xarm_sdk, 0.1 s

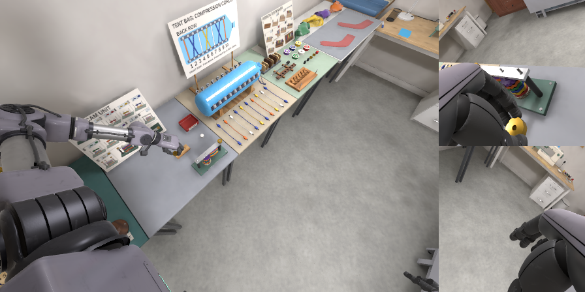R 455 -425 329, 0 0 -100, 100 0 0, 96, tips 15 -12 123, 26 105 124, 5 106 125, -16 106 122, -40 102 103. L 301 466 147, -1 0 -100, -77 64 1, 19, tips 15 -28 124, 22 -61 125, 5 -62 125, -12 -42 56, -28 -40 51. Base. Head 45 62. Camera 205 45 916, 33 33 -88, 71 -71 0
right.set_servo_cartesian([454.9, -424.9, 328.6, -180.0, 0.0, 90.0])
right.set_gripper_position(850)
right.move_thumb(15.0, -12.0, 123.1)
right.move_index(25.9, 105.4, 124.4)
right.move_middle(5.0, 106.2, 125.3)
right.move_ring(-16.1, 106.2, 121.7)
right.move_little(-39.7, 102.0, 103.2)
left.set_servo_cartesian([301.1, 466.4, 146.7, 179.7, -0.5, -129.8])
left.set_gripper_position(165)
left.move_thumb(14.9, -27.9, 124.0)
left.move_index(21.7, -61.2, 125.3)
left.move_middle(5.0, -61.9, 125.3)
left.move_ring(-11.7, -42.2, 55.7)
left.move_little(-27.6, -39.7, 51.0)
base.move(0.0, 0.0, 0.0)
head.move(45.0, 62.1)

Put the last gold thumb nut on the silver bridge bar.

right.set_servo_cartesian([455.1, -424.8, 328.8, -180.0, 0.0, 90.0])
left.set_servo_cartesian([318.1, 442.3, 157.7, 179.7, -0.5, -131.3])
left.set_gripper_position(32)
left.move_thumb(16.1, -41.4, 120.5)
left.move_index(20.8, -54.6, 123.0)
left.move_middle(5.0, -55.9, 122.8)
left.move_ring(-11.6, -42.2, 55.6)
left.move_little(-27.4, -39.8, 50.9)
base.move(0.2, 0.0, 0.0)
head.move(45.2, 61.9)
